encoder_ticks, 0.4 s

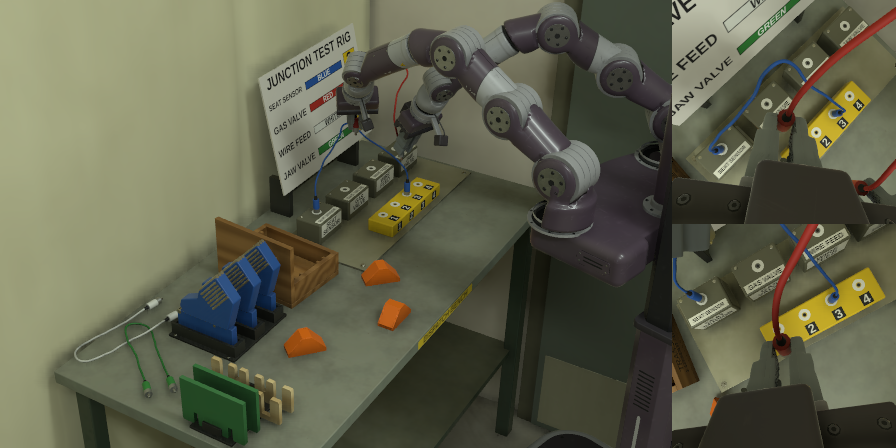R joints -40 53 -8 83 -34 35 69, 555 124 236, 48 -3 -88, -7 -100 -1, 14. L joints 7 55 -11 76 38 42 -71, 669 169 274, 41 -37 -83, -65 -76 1, 14. Torso joints 785. Base. Camera -965 1760 1381, 62 -58 -52, -68 -73 0
1599,2653,1954,2988,1656,2449,2835,14,2125,2675,1925,2913,2477,2529,1237,14,785,0,0,2048

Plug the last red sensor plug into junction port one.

1609,2700,2063,2971,1176,2265,3185,0,2121,2791,1982,2855,2742,2402,1004,0,785,0,0,2048
